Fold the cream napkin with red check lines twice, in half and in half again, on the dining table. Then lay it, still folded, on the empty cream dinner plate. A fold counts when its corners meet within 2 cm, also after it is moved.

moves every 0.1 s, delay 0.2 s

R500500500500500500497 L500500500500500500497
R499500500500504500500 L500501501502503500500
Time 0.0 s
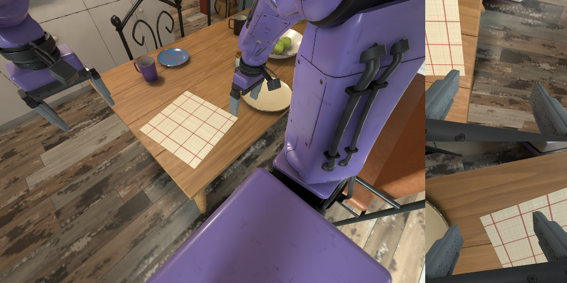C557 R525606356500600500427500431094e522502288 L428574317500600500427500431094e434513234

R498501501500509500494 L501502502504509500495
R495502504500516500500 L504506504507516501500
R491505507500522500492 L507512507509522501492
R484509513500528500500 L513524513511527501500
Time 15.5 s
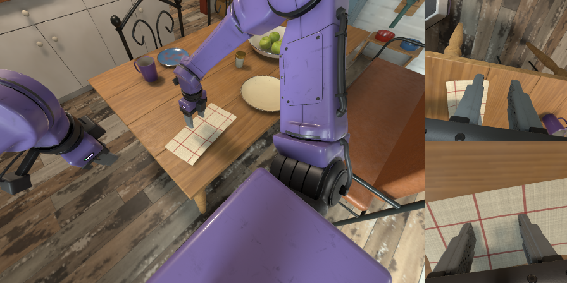C557 R483634361500600500561500580058e532519328 L435591300495596527424479561034e384560224

R509516494 L497521511505501490508e496535492
R506515496 L497521511505501490500e497533492
R503514497500499500500 L496521511504501491508e498529492
R499509500500495500500 L496521511504501491500e500529493
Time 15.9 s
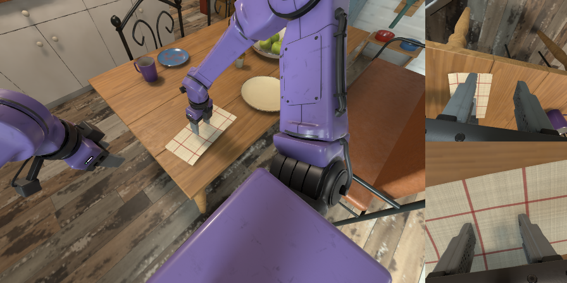C557 R487640358500600500561500579058e532520329 L435597303508594533423485562050e382572222

R495505502500490500500 L497521511504501491500
R491502504500485500500 L497521510505501490500
R488502505500482500500 L497520510505501490500
R486502505500479500500 L497518509505501491500
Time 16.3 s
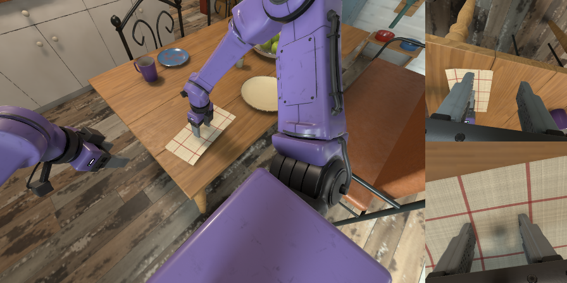C557 R487643357500600500557500582058e531522331 L433604307519591537422491562058e382582219

R485502505500478500500 L498514508504501492503
R486502505500478500500e495508506 L498509506
R486502504500478500500 L499504503
R487502504500478500500
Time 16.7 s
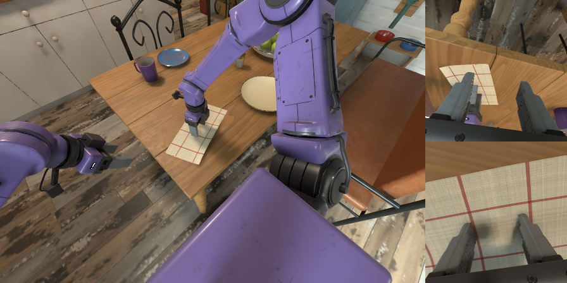C557 R483643359500600500537500593058e531524333 L433611311530586542422496563058e382590216

R487502503500477500500
R488502503500478500500
R488502503500478500500
R488502503500478500500
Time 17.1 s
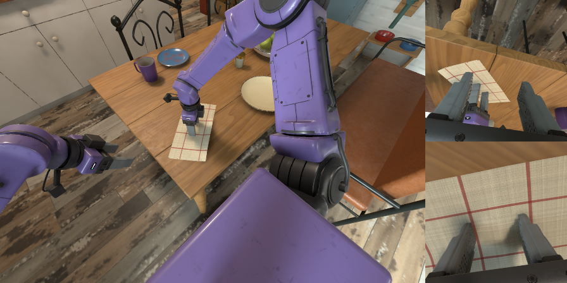C557 R479643360500600500511500599058e529527335 L432612311531585542422497563061e382591215

R488502503500477500500
R489502503500477501500e496506504
R489502502500478500500e496506503
R490502502500478500500e496506503
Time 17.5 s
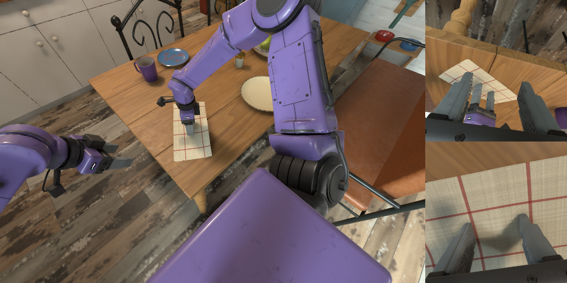C557 R475643361500600500484500599058e529529337 L432612311531585542422497563061e382591215

R490502503500478500500e497507504
R491502503500478500500
R492502504500478500500
R492502504500478500500
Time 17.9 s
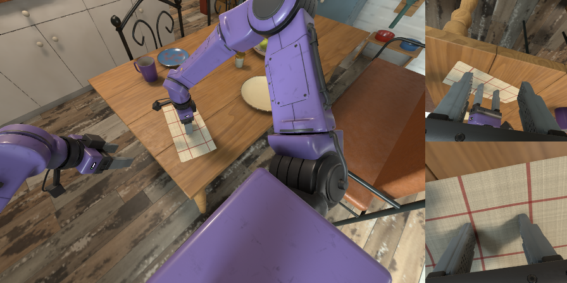C557 R471643362500600500459500591058e528531338 L432612311531585542422497563061e382591215

R493502504500478500500
R493502504500479500500
R495502504500482500500
R497502503500488500500
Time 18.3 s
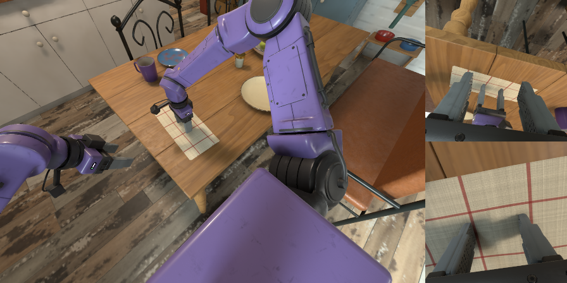C557 R468643363500600500436500577058e527533339 L432612311531585542422497563061e382591215

hold
hold
hold
hold
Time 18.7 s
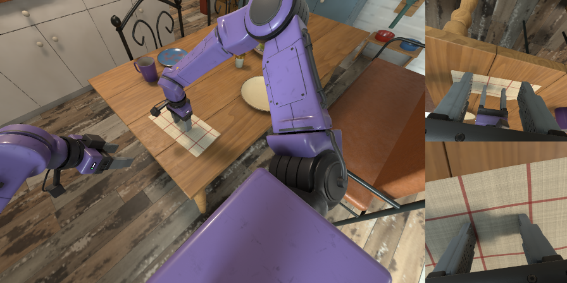C557 R467643364500600500424500566058e527535340 L432612311531585542422497563061e382591215

R506502508
R513503516
R521503524e514504505
R525503529500500500495e516504505
R527503531e517505505
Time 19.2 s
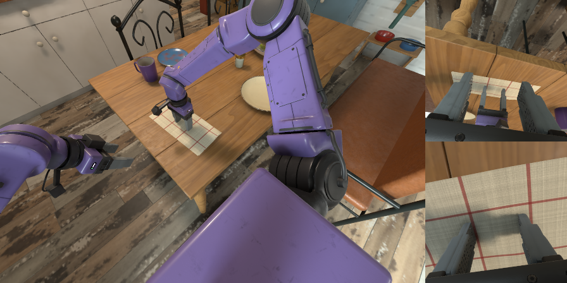C556 R469643366500600500424500565058e529535341 L432612311531585542422497563061e383591215

R527503532500500500494e517507505
R525503530
R523503527500500500496
R519503522
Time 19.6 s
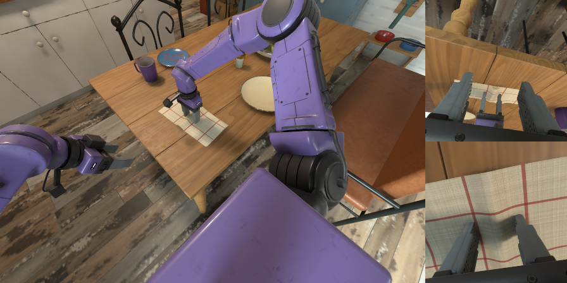C556 R477644376500600500424500565050e535537343 L432612311531585542422497563061e382591215

R515503517
R510503511
hold
hold
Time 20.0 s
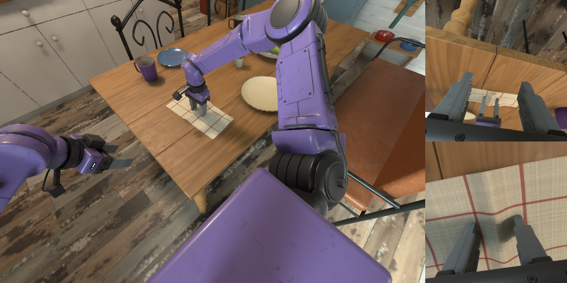C557 R484643384499600500424500565046e539539344 L432612311531585542422497563061e382591215

hold
R494503492500500500497
R485504482500500500493
R473504468
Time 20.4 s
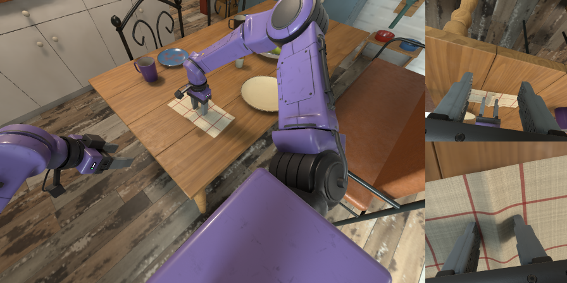C556 R485643385500600500424500565046e540540344 L432612311531585542422497563061e383591215

R465503459500500500497e475490493
R460503452
R460502451
R463501455
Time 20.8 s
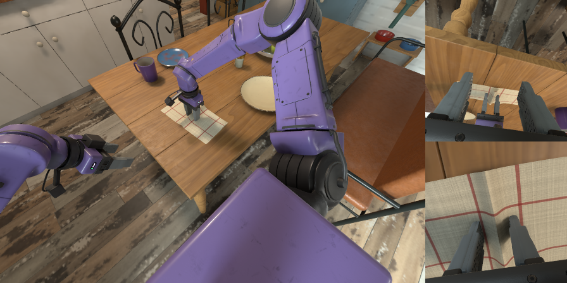C557 R476643374500600500424500565036e535537343 L432612311531585542422497563061e382591215

R469501462
R477501472
R484501481
R491501489e491498496
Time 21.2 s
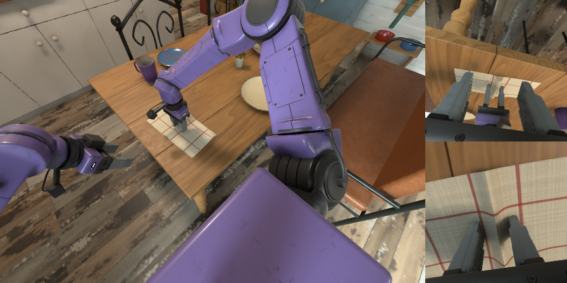C557 R464643360500600500424500565036e525534340 L432612311531585542422497563061e382591215

hold
hold
hold
hold
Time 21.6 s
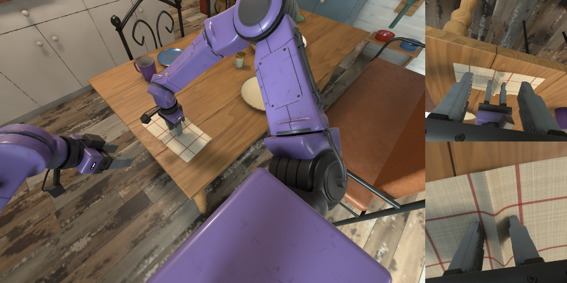C557 R460643356500600500424500565036e522534338 L432612311531585542422497563061e382591215

R500500500
R500499500
hold
R500498500
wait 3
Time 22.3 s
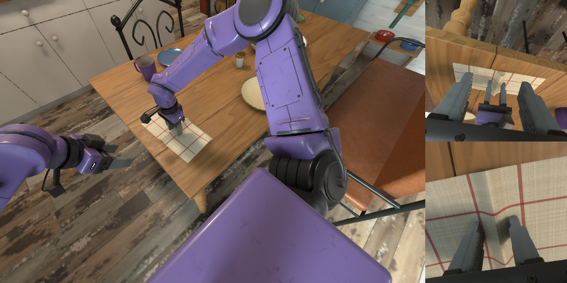C557 R461643356500600500424500565036e522533338 L432612311531585542422497563061e382591215

hold
R500502500 L501500500499497493496
R500503500 L502501500497494487491e502511495
R500503500 L502504501495491479500
R499502499 L502507503494489474494
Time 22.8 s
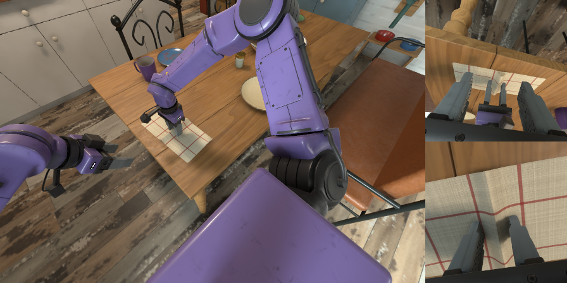C557 R460643356500600500424500565036e522533338 L433612311532585542422499562056e382591215

L501512505493487469500
R498502498500500500505 L500516507492486466494e507526487
R496502496500501500500 L499521509492485465500e510530488
R494502494500502500506 L497524511492485464494e513533489
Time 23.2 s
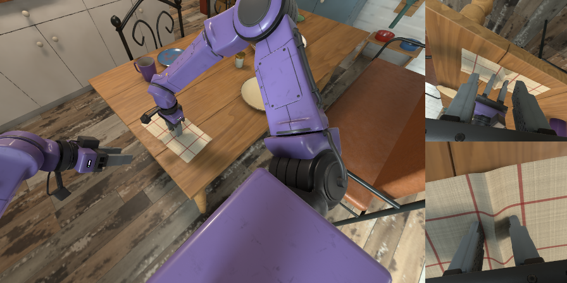C557 R460643356500600500424500565036e522534338 L433614312550576542418526551046e383597212

R493502493 L497527513492485464500e516533491
R492502492500503500505 L496528515492485464494e518533493
R491502491500503500500 L497529516492484465500e517528495
R490502490500503500504 L497530517492484465496e517525497
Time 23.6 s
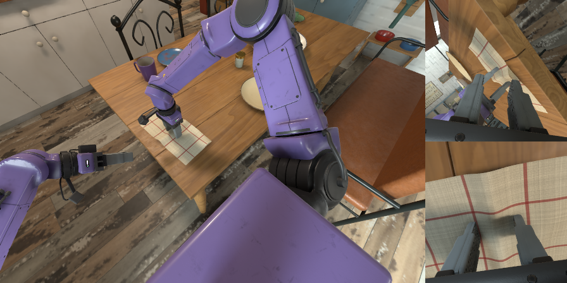C557 R459643354500600500425500566046e520534338 L433622316571554546430564533034e387607208

R489502489500503500500 L498528518492484465500
R489502489500503500500 L499527519492485465500
R489502490500503500500 L500523520492485465500
R490502491500503500500 L501520519492486467500e522521505
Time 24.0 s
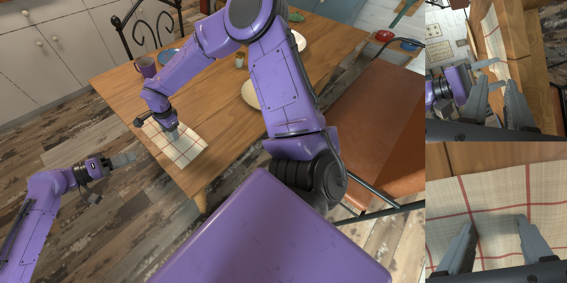C557 R455643351500600500427500569055e517533336 L432632321579526556460591514024e394617207

R491502492500503500500 L504516518494489477500
R493502493 L506513516497494488500
R494502494499502501500 L508508514
R496502496 L508505511
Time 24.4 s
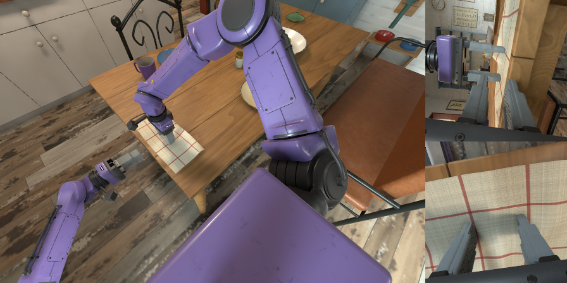C557 R452644348500600500430500571055e514534335 L432639328574502567496600501024e401625209

hold
L503501503
hold
hold
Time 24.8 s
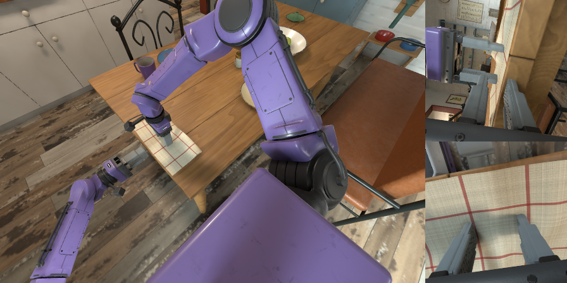C557 R450644346500600500431500572055e513534335 L435642332573500569500600500024e404626212

hold
R496502496 L501500500
R492502492 L501500501
R488502487 L501500501
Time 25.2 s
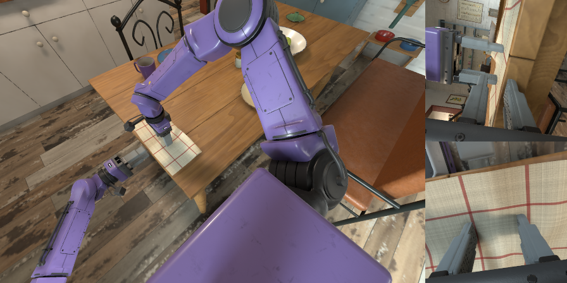C557 R450644346500600500431500573055e513534335 L435642332573500569500600500024e404626213

R485502485
R485502485500500500500
R487502487
R491502491
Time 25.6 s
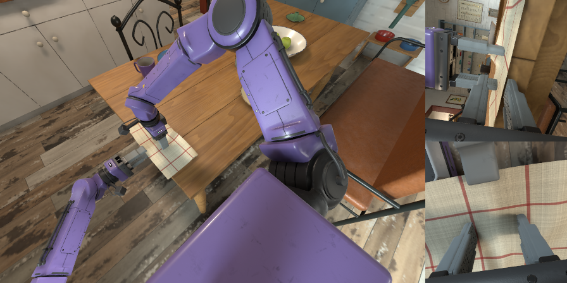C557 R446644342500600500431500573055e510534334 L435642332573500569500600500024e404626213

hold
hold
hold
hold
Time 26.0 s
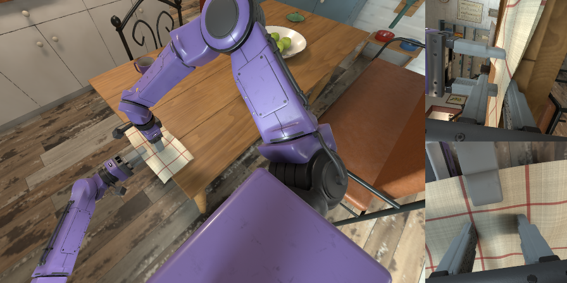C557 R443644340500600500431500573055e507535333 L435642333573500569500600500024e404626213

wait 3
R500500500 L500499500500500499476
R500497500
R500493500 L500498500
R501491500500500500504e503493496 L500496501500500500500
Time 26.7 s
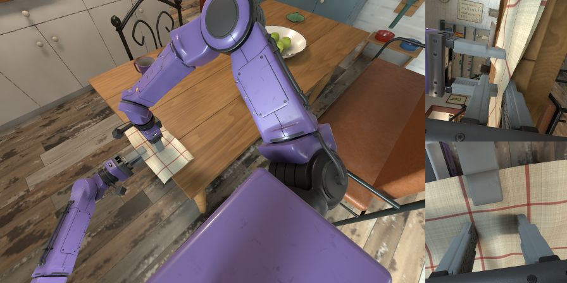C557 R443643340500600500431500572055e507535333 L435641332573500569500600500005e404626213

R500487500498500502500 L500492501
R501483501495500505504 L501491500
R502479503492500508500 L501488500
R505478505491500510504 L502486501
